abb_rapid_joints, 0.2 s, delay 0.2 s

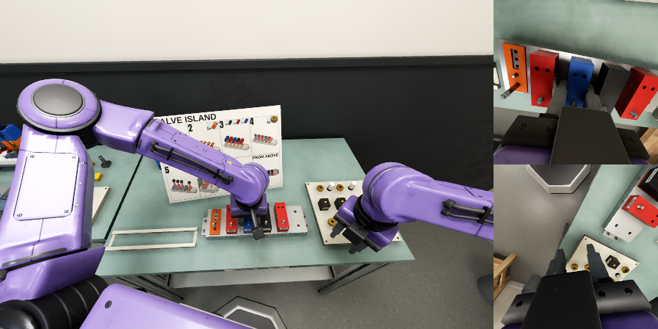R joints 134 55 57 137 -43 -92 -46, 343 -168 150, 0 0 -100, 57 82 0, 39. L joints 120 29 55 124 -60 -71 122, 376 78 57, 4 1 -100, 29 -96 0, 32. Torso joints 713. Base. Head 14 49. Camera 126 19 607, 64 16 -75, 25 -97 0
T_ROB_R: MoveAbsJ [134.2,55.4,56.5,136.8,-43.0,-91.5,-46.3], vmax, fine, tool0;
T_ROB_R: g_MoveTo 38.9;
T_ROB_L: MoveAbsJ [120.1,28.7,54.6,124.4,-60.3,-70.9,121.9], vmax, fine, tool0;
T_ROB_L: g_MoveTo 31.9;
Set_torso [713.2];
Set_base [0.0,0.0,0.0];
Set_head [14.3,48.6];

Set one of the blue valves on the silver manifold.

T_ROB_L: MoveAbsJ [120.0,28.6,54.5,124.4,-60.5,-70.8,122.0], vmax, fine, tool0;
T_ROB_L: g_MoveTo 46.9;
